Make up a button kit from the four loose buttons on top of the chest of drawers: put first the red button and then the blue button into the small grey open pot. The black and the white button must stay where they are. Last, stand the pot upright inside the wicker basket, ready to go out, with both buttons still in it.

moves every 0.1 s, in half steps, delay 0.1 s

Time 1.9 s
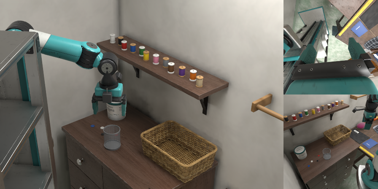C528 R466691571500600500600500490094e392617571

hold
R499508513500502500500
R498520534500506500500
R498534558500508500500
R497548579500512500500
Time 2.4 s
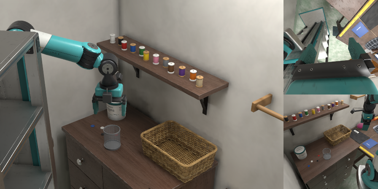C528 R466694575500600500599500487094e393617571

R495556591500514500500
R495560596500514500500
R497560595501514499500
R497560598501516499460
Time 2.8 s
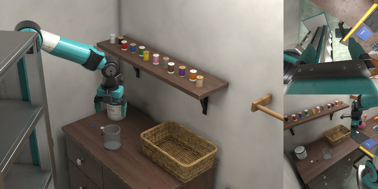C528 R465706595500600499597500478094e399618575

R494558595501516501460
R495558594501514501460
R497558592501514499475
R495558594501514499500
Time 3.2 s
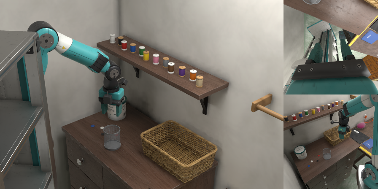C528 R464719615500600499594500467046e409621584

R495560596503514500500
R495560594501514501500
R495562594500516500500
R498562593501516499500
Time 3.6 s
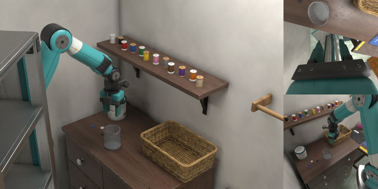C528 R463731635500600499590500457046e418627597

R498562591501514499500
R498564591503514500500
R498566588501514501500
R498566582500514500500
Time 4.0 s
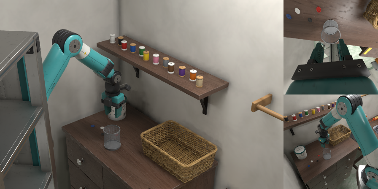C528 R463745654500600500585500447046e424638613

R498574582501514499500
R497578577501514499500
R499576557501514499500
R500572530501512499500
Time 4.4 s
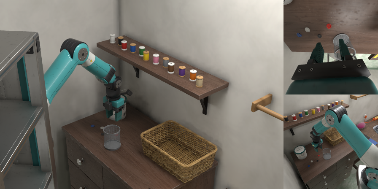C528 R462761671500600499579499439046e428653627

R502556510501508501500
R501538501
R501522499
R501512499
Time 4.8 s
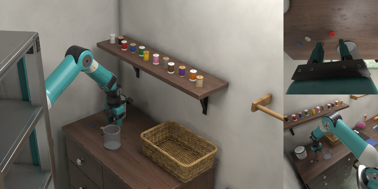C528 R462772673499600499576500435046e431663632

hold
R500502500
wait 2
R500500500
R506508500
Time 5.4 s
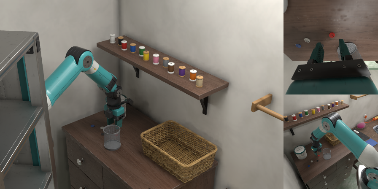C528 R462773673500600500576500435046e431664633

R510516501
R510530501
R504538501
R503546500
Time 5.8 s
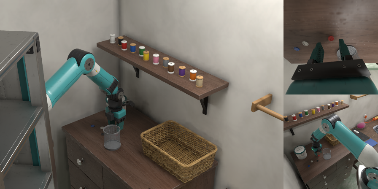C528 R464778673499600500576500435046e433667634

R500542500
R500532500
R499520501
R500510500
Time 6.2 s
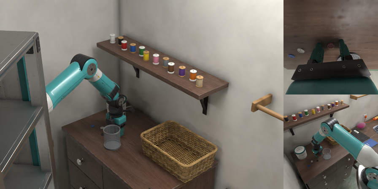C528 R464785674499600500576500435046e435674636

R499508499
hold
hold
hold
R500500500500500500460
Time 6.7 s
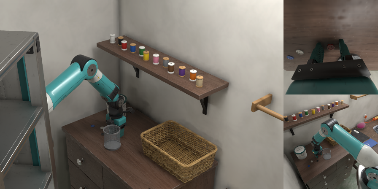C528 R464787673500600500576500435046e435675636

R500500500500500500460
R499502501500500500463
hold
hold
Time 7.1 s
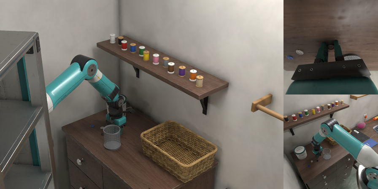C528 R464787674500600500576500435020e435675636

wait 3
R499478499500502500500
R499450499500506500500
R501418499500514500500
R503402500500518500500
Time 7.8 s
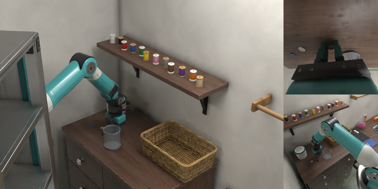C528 R464782673500600500574500433020e434671635

R500392497500518500500
R498394490499518501500
R497402470499520501500
R495422449500518500500
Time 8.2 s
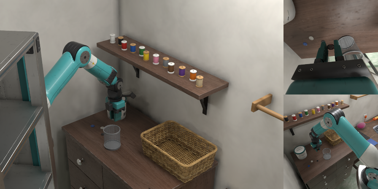C528 R464760673500600500565500424020e429655628

R493460428500518500500
R491502415499518501500
R491532424497516500500
R494540445499512499500
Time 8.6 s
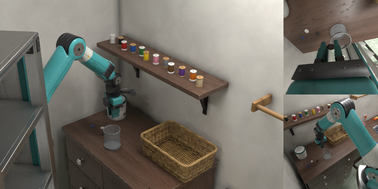C528 R462751658500600500554500416020e427644618

R496536466500508500500
R499526480
R500514494
R501508499
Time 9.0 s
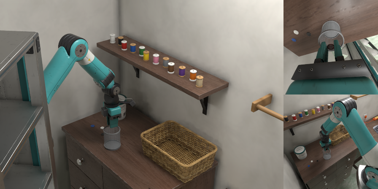C528 R461758650500600500548500412020e429645617

R500504500
hold
hold
hold
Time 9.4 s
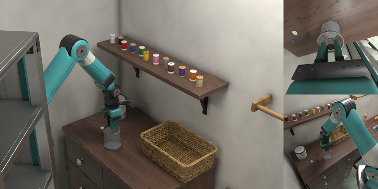C528 R461759650500600500548500412020e430645617

R497518500
R497538500
R499560499
R499568499
R500560500
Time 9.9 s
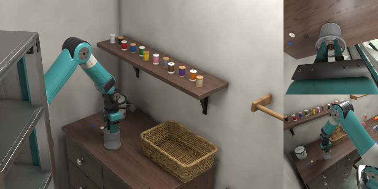C528 R461766650500600500548500412020e432650620

R500538500
R500520500
R500510500500500500515
R500504500500500500505
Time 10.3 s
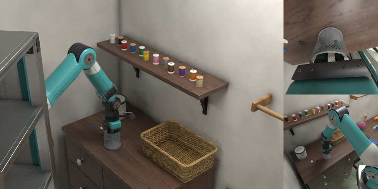C528 R461776650500600500548500412020e436657624

R500502500
hold
hold
hold
R500474500
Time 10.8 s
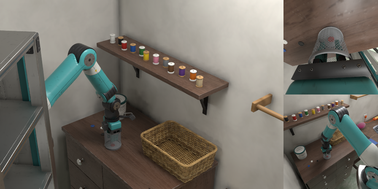C528 R461776650500600500548500412025e436657624

R499448501
R497422500500502500500
R496412504500504500500
R485426519500508500500
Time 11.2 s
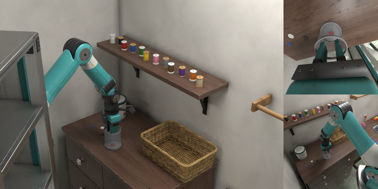C528 R461764650500600500547500412025e432650620

R472454542500510500521
R454488564500514500500
R444514579500516500500
R437532586499518501500
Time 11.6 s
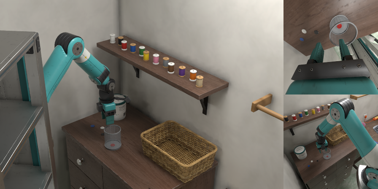C528 R454756660500600500539500408046e425644620

R438540584500518500500
R440544583500516500500
R441546582500516500500
R449542570500514500500
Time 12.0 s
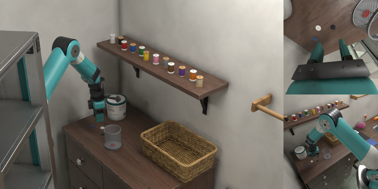C528 R441765678500600499527499404046e418653633

R460534555503512500500
R472526539
R484516523
R492510512500500500500
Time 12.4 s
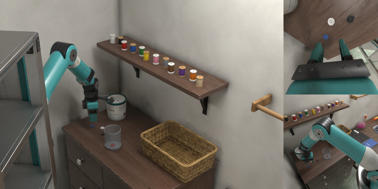C528 R433772689500600500521500402046e413662642

R496504507
R497502503
hold
hold
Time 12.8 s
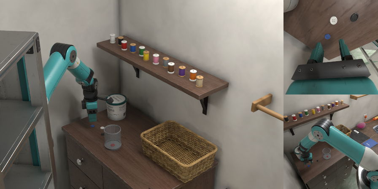C528 R432773690500600500521500402046e413663643

hold
R500518508
R498540517
R498554514
R499554507
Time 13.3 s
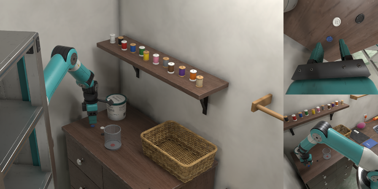C528 R432778692500600500521500402046e413667645

R500540503
R500526500
R500514500
R500508500
